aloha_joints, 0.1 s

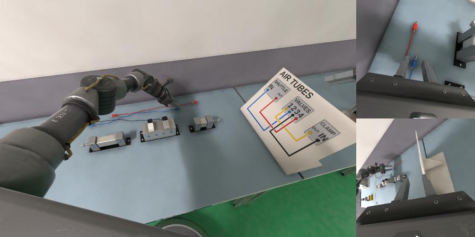R joints 103 39 -117 29 -57 62 -93, 714 -459 330, 39 62 -68, 37 -78 -50, 34. L joints 75 15 -105 35 -33 29 -117, 752 157 54, 31 -56 -77, -87 -49 0, 33. Torso joints 778. Base. Head 12 50. Camera 126 14 670, 64 13 -76, 20 -98 0
[1.315, 0.262, -1.828, 0.605, -0.569, 0.500, -2.034, 0.30, 1.803, 0.685, -2.041, 0.514, -1.000, 1.090, -1.626, 0.31, 0.778, 0.000, 0.000, 0.000, 0.201, 0.864]

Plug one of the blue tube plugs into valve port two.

[1.268, 0.312, -1.743, 0.729, -0.544, 0.303, -1.959, 0.27, 1.802, 0.684, -2.042, 0.513, -0.999, 1.092, -1.626, 0.31, 0.778, 0.000, 0.000, 0.000, 0.200, 0.864]
